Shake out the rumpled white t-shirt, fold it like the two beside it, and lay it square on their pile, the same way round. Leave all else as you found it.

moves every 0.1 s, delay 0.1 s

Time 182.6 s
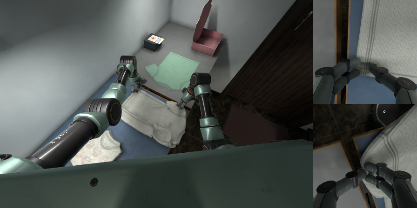C560 R539666343480598497433484428000t500494641i512508644m488507643e560624267 L469667375507600502452505412013t500515645i512486646m488485646e455593296

Rt500498502i500500501m500501501 Lt500481490i500515493m500516494
Rt500498502 Lt500489495i500510496m500511496
Rt500500501i500499500 Lt500510506i500494504m500494504
Rt500507497i500494498m500495498 Lt500508505i500495503m500495503
Rt500512494i500490496m500490496 Lt500507505i500496503m500497503
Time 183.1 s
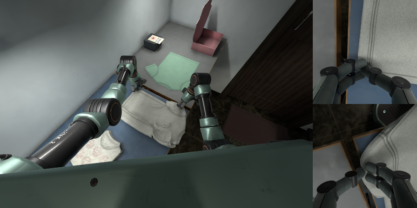C560 R539666343480598497433484428000t500492643i512508645m488508645e560624267 L469667375507600502452505412000t500505642i512493644m488493644e455593296

Rt500518490i500485493m500485494 Lt500500503i500501502m500501502
Rt500518490i500484493m500486494 Lm500503501
Rm500486493 Lt500496500i500504500m500504500
Rt500518489i500483492m500486493 Lt500495500i500505500m500505500
Rt500518490 Lt500495500i500505500m500505500
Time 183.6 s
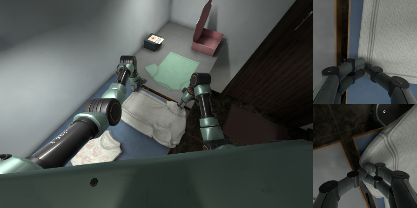C560 R539666343480598497433484428000t500496642i512507645m488499642e560624267 L469667375507600502452505412000t500506645i512494647m488494647e455593296

Lt500496500i500505500m500505500
Lt500493497i500506498m500506498
Rt500518489i500482491 Lt500483490i500514493m500513493
Lt500474484i500521489m500520489
Lt500475483i500521488m500520488
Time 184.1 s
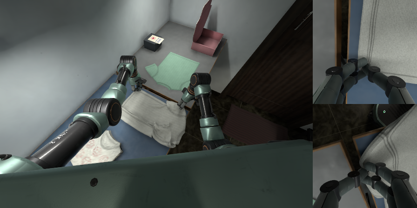C560 R539666343480598497433484428000t500496643i512508645m488499642e560624267 L469667375507600502452505412000t500502645i512497647m488498647e455593296

Lt500476484
Lt500477485m500519489
R499496499 L499497498
R499494498 L499495497501500500500
R499491498 L499492497
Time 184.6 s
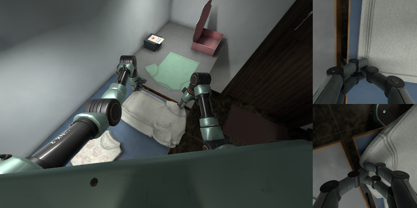C560 R539665343480598497433484428000t500496642i512508645m488499642e559624267 L468666375507600502452506412000t500500644i512499646m488500645e455594295

R500490497 L499491497502501499500
R499489498 L499490498
R499490498 L499492496501501499500m500517490
R499490498 L500491498501501499500
R500492498 L500494498501500499500
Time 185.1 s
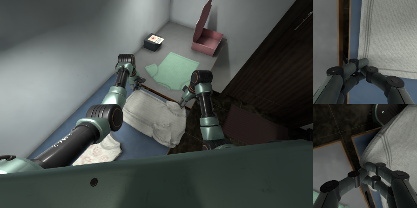C560 R539661343480598497433484428000t500496642i512508645m488499642e559624268 L468663374509600504451508413000t500499644i512499646m488501645e456598292

L500495499t500506502i500497501m500495502
R500498499
Li500498500
Lt500504501i500499500
Li500499500
Lt500503500
Lm500497500
